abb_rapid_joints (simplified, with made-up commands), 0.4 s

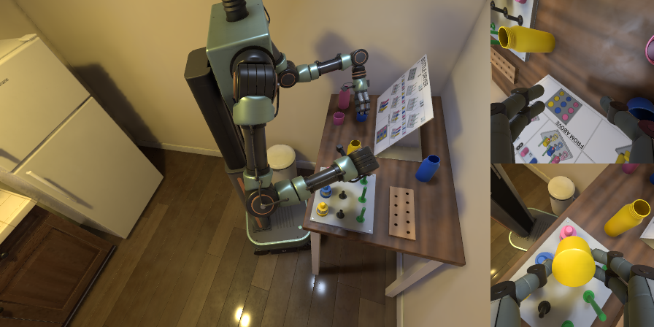R joints -16 31 117 59 -93 -5, 323 -227 177, -6 50 -87, 93 33 13, 43, tips 0 -30 145, 12 31 146, -12 30 146. L joints 17 0 78 32 -95 -87, 512 113 144, 0 -53 -85, 0 85 -53, 70, tips 0 44 146, 12 -43 147, -12 -43 147. Torso joints 940. Base. Camera 111 -768 994, -16 62 -77, 97 -4 -23
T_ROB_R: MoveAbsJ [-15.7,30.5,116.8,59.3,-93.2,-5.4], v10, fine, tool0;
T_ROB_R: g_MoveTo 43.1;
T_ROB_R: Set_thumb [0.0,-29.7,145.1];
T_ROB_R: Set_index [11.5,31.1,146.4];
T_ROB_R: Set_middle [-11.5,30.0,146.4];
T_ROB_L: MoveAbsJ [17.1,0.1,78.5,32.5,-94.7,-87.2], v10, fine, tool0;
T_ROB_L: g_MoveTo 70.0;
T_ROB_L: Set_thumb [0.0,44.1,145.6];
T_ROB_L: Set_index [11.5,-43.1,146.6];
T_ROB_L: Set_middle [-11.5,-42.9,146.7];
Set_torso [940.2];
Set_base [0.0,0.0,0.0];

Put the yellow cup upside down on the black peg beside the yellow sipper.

T_ROB_R: MoveAbsJ [-19.4,35.3,120.2,47.7,-93.7,-9.8], v200, fine, tool0;
T_ROB_R: g_MoveTo 28.5;
T_ROB_R: Set_thumb [0.0,-16.9,141.7];
T_ROB_R: Set_index [11.5,19.5,144.3];
T_ROB_R: Set_middle [-11.5,19.6,144.4];
T_ROB_L: MoveAbsJ [21.8,-2.5,73.7,14.5,-95.4,-87.8], v200, fine, tool0;
T_ROB_L: Set_thumb [0.0,44.4,145.6];
T_ROB_L: Set_index [11.5,-43.3,146.6];
T_ROB_L: Set_middle [-11.5,-43.2,146.8];
